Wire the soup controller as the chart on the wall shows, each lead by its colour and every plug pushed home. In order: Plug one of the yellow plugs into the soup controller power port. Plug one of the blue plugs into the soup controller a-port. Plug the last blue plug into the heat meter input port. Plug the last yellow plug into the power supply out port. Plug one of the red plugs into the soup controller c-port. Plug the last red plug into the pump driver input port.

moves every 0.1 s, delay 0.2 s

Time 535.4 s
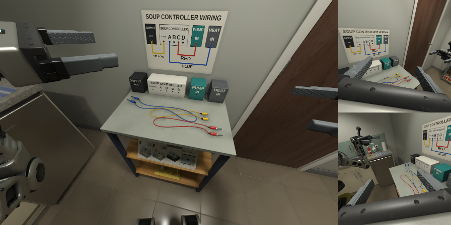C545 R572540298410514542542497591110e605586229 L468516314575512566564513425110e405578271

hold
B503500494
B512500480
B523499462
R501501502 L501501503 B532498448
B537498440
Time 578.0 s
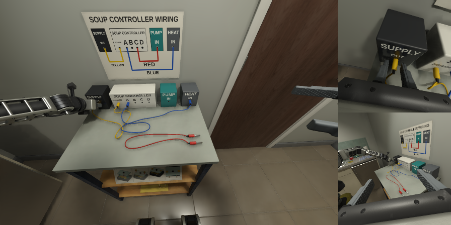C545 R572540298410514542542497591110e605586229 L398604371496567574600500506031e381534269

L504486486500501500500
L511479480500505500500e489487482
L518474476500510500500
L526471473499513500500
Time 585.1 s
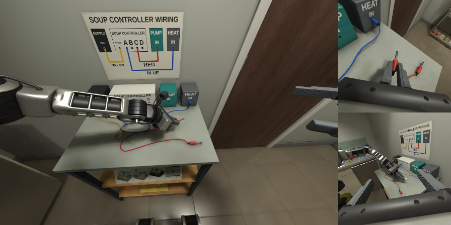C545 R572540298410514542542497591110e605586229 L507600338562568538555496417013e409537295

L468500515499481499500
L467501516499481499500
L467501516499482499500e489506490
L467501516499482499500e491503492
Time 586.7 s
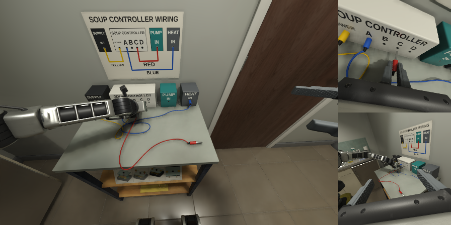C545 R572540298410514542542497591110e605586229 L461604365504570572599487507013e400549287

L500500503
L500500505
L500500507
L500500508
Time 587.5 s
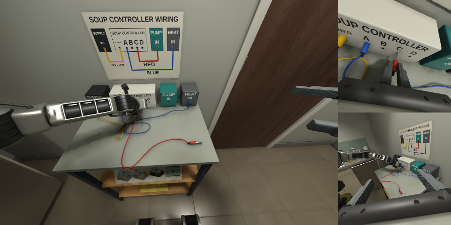C545 R572540298410514542542497591110e605586229 L461605369504570572599488507013e402549288

L499499514
L499499514
L499499514
L499499512
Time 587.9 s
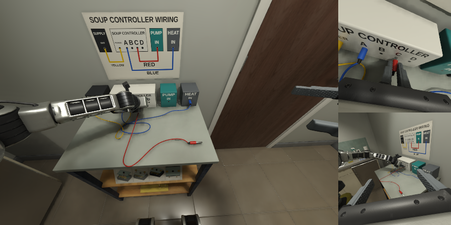C544 R572540298410514542542497591110e605586230 L461605374504570571599488507013e404549290

hold
L499499507
L499499502
L500499497
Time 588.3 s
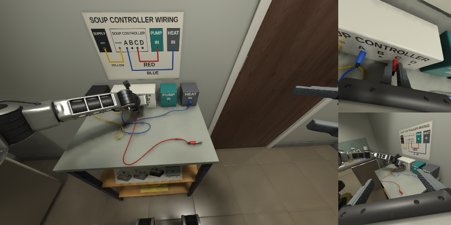C544 R572540298410514542542497591110e605586230 L461605376504570571599488507013e406549291

L500498497
L500498497
hold
hold
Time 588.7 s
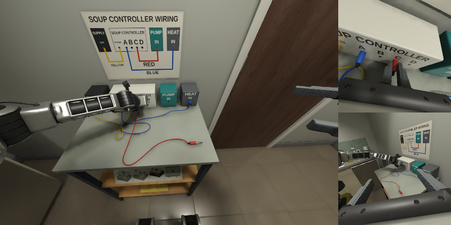C545 R572540298410514542542497591110e605586229 L461605375504569572599488507013e405550289

L500499497500500500517
hold
hold
hold
L500497496
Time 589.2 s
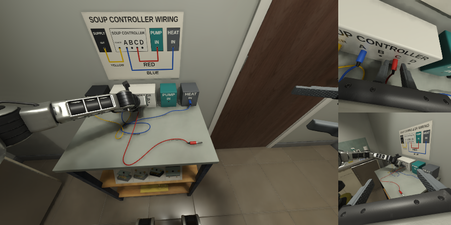C544 R572540298410514542542497591110e605586229 L461604374504569572599487507030e405550290

L501492489
L503488483500503500500e489491495
L508487478500508500500
L512489474501513501500
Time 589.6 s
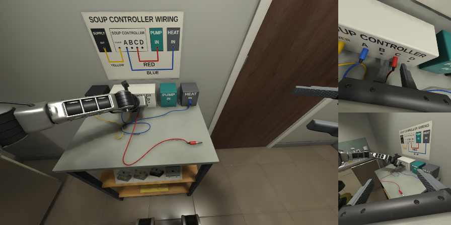C545 R572540298410514542542497591110e605586229 L461602371504569572599487506030e403549289

L516491472501517501500
L519492471501518501500
L521493471501518502500
L522495471500519502500e492490495
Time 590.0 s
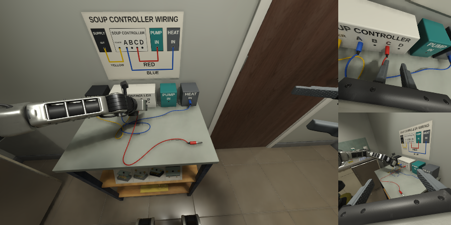C545 R572540298410514542542497591110e605586229 L467597360518568571598489486030e397546285

L522495472500519501500
L523495473501518501500
L524497472501518501500
L524497473501518501500
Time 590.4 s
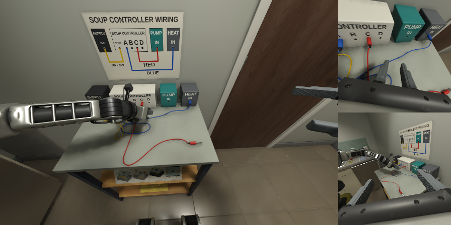C545 R572540298410514542542497591110e605586229 L476595348535568564591491459030e393543282

L525498473501518501500e501492503
L526498473501519501500
L527499474501519501500
L527500475500518501500
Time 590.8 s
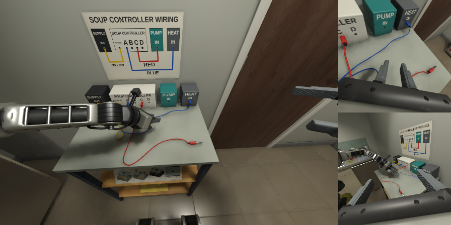C545 R572540298410514542542497591110e605586229 L487594336550568554577494436030e393541282

L528501476500518501500
L528502478501518502500
L529504479501518502500e518488516
L530506482501519501500
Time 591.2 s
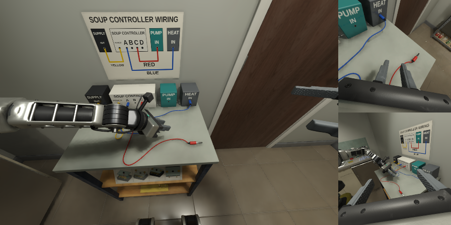C545 R572540298410514542542497591110e605586229 L499594325562568539557496418030e396538286

L530509487501519501500
L528513491501518501500
L525518495500518501500
L520521498501517501500e534486515
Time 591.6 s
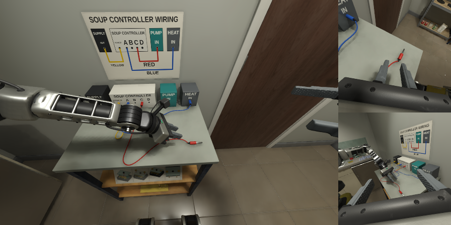C545 R572540298410514542542497591110e605586229 L512597318569569522532499405030e406533293

L515521501502515501500e524504510
L509516499501511501500e510513504
L504507499e503509501
L501502499500502500500e500503500
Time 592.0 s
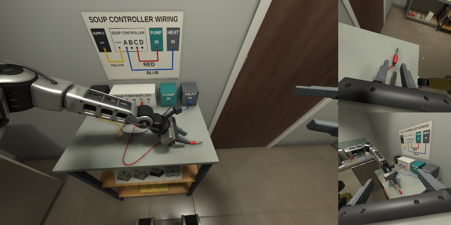C545 R572540298410514542542497591110e605586229 L519606318571570507509500400030e419530300

hold
hold
hold
L505505500
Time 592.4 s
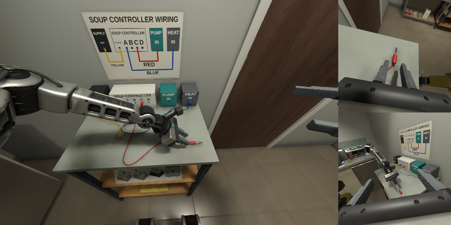C545 R572540298410514542542497591110e605586229 L520607317571570504506500400030e420533300

L511510501
L513513501
L513512501
L510510500
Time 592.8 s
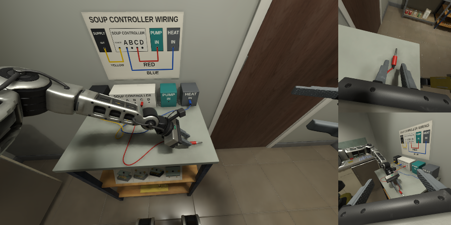C545 R572540298410514542542497591110e605586229 L523610318571570504506500400030e423534301

L507508500
L504505501
L503503500
hold
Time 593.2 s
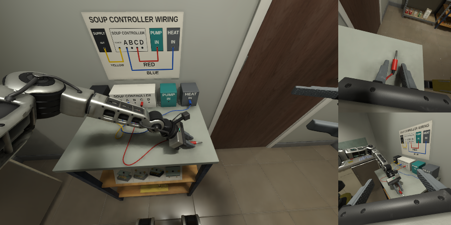C545 R572540298410514542542497591110e605586229 L527614318571570504506500400030e428537302

hold
hold
L500500501500500500470
hold
hold
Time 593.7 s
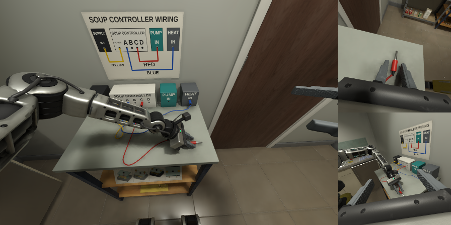C545 R572540298410514542542497591110e605586229 L528614318571570504506500400030e429537302

hold
L499496500
L498488501
L497480505499496499500e496486500
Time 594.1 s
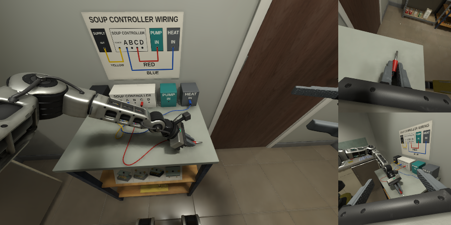C545 R572540298410514542542497591110e605586229 L528614318571570504506500400013e428538302

L496476509498489498500e492480499
L495474511498486498500e488485498
Re500501501 L495476510498486498500e485496496
L495482509498489498500
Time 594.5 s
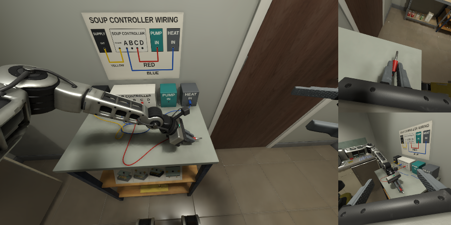C545 R572540298410514542542497591110e605586229 L526607320571569509513499401012e426532302

L498492505
hold
L501500500
hold
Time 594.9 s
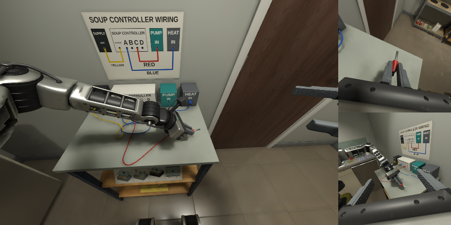C545 R572540298410514542542497591110e605586229 L524599323571568518528496404012e422531301

L497499502500497499500
L491497506499491498500
L486496511497486498500
L484496517497483497500
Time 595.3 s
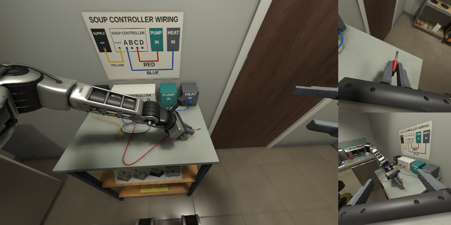C545 R572540298410514542542497591110e605586229 L524599324571568519529496404012e421532300

L485497520497481497500
L485499522497481497500
L485500522497481497500e493518493
L486500523498481496500e495515494
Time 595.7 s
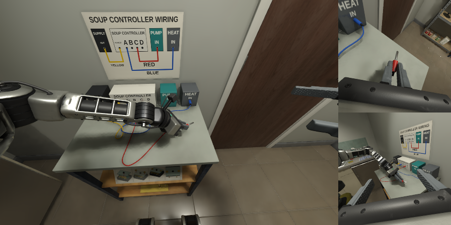C545 R572540298410514542542497591110e605586229 L518598330568566533551490414012e413541296

L487501523498481496500
L487502523497481497500
L487502523497481497500
L488502523497481497500
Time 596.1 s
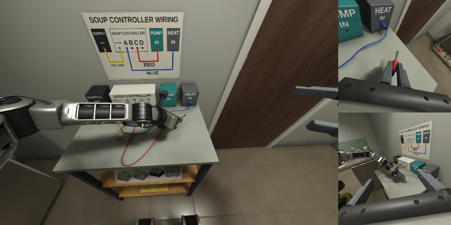C545 R572540298410514542542497591110e605586229 L512598340560564548572484432013e411548294

L488503523497481497500
L489503523497481497500e508508501
L489504522497481497500e510507502
L490504523498482497500e513508503
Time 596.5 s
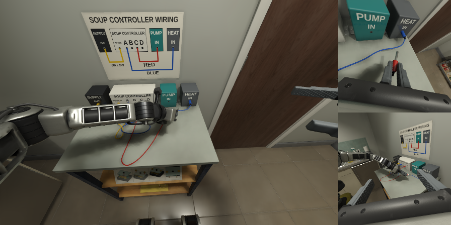C545 R572540298410514542542497591110e605586229 L506599350547565560587477456013e413554293

L490506522497482497500e514509503
L492507522497481497500e517509503
L494509520498482497500e519508503
L496509518498484497500
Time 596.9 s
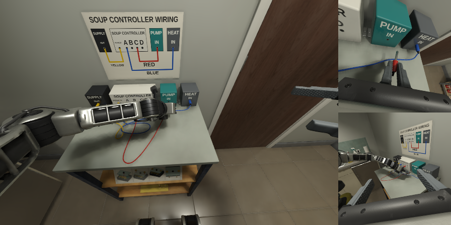C545 R572540298410514542542497591110e605586229 L502601360532566568594472483013e418557294

L497507512498489498500
L499503505499495499500
hold
hold
